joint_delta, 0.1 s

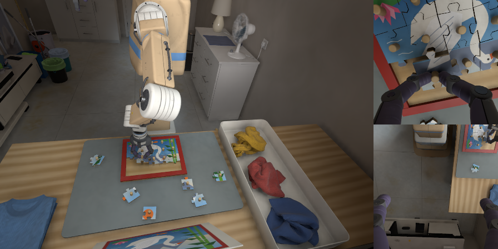R joints 164 -19 -132 72 7 83 147, 279 54 616, 0 0 -100, 0 100 0, 126, tips 0 -74 146, 0 74 147. L joints -8 74 -58 120 -31 -43 91, 88 395 65, 0 0 -100, -98 20 0, 7, tips 0 11 146, 0 -12 146. Torso joints 670. Base. Camera 59 970 805, -21 -71 -68, -98 19 10

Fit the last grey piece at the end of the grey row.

L497489497484512502485493t500492496i500512495 B500500500
